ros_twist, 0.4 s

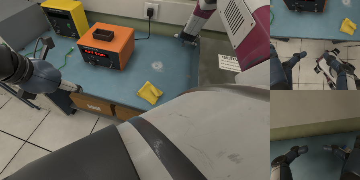R 647 -659 33, 56 -57 -60, -73 -68 -3, 32, tips 0 -26 129, 23 103 129, 0 24 130, -23 101 130. L 427 46 192, 30 -32 -90, -72 -69 1, 45, tips 0 32 145, 23 -103 129, 0 -31 147, -23 -100 131. Camera 125 -32 505, 52 -26 -82, -45 -89 0

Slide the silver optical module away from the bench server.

right_twist: {linear: {x: 0.010, y: 0.030, z: -0.002}, angular: {x: 0.00, y: 0.00, z: 0.00}}
right_gripper: {position: 0.032}
right_thumb: {thumb_x: 0.000, thumb_y: 0.000, thumb_z: 0.000}
right_index: {index_x: 0.000, index_y: 0.000, index_z: 0.000}
right_middle: {middle_x: 0.000, middle_y: 0.000, middle_z: 0.000}
right_ring: {ring_x: 0.000, ring_y: 0.002, ring_z: -0.003}
left_twist: {linear: {x: 0.000, y: 0.000, z: 0.000}, angular: {x: 0.00, y: 0.00, z: 0.00}}
left_gripper: {position: 0.045}
left_thumb: {thumb_x: 0.000, thumb_y: 0.000, thumb_z: 0.000}
left_index: {index_x: 0.000, index_y: 0.000, index_z: 0.000}
left_middle: {middle_x: 0.000, middle_y: 0.000, middle_z: 0.000}
left_ring: {ring_x: 0.000, ring_y: 0.000, ring_z: 0.000}
